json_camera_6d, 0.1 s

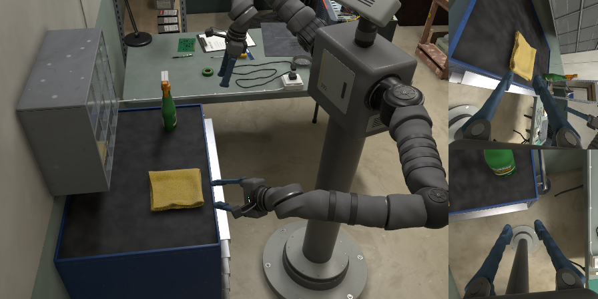R -2 -260 1544, -25 74 63, -12 -66 74, 52. L -16 128 1218, -70 0 72, -10 -99 -9, 47. Camera 1116, 0 -74 -67
{"right": {"position": [-0.002, -0.260, 1.544], "rotation": [-0.961, -0.109, -0.255, -0.120, -0.665, 0.737], "gripper": 0.052}, "left": {"position": [-0.016, 0.128, 1.218], "rotation": [-0.710, 0.136, -0.691, -0.099, -0.991, -0.092], "gripper": 0.047}}

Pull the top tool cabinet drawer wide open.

{"right": {"position": [-0.001, -0.260, 1.544], "rotation": [-0.960, -0.110, -0.256, -0.119, -0.667, 0.736], "gripper": 0.052}, "left": {"position": [0.030, 0.141, 1.236], "rotation": [-0.664, 0.222, -0.714, -0.099, -0.973, -0.210], "gripper": 0.053}}
